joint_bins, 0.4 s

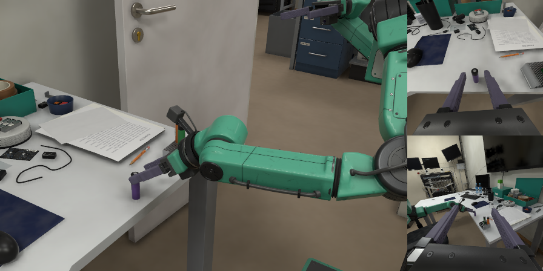R joints -16 16 20 134 -80 76 -43, 344 -76 346, 38 92 -7, 90 -39 -21, 80. L joints -26 35 23 100 -128 34 -15, 476 390 71, 80 6 -59, 8 -100 0, 44. Torso joints 741. Camera 0 953 550, 45 -76 -47, -85 -52 4

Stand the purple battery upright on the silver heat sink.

128 128 128 128 128 128 128 255 146 129 112 103 131 117 119 140 128
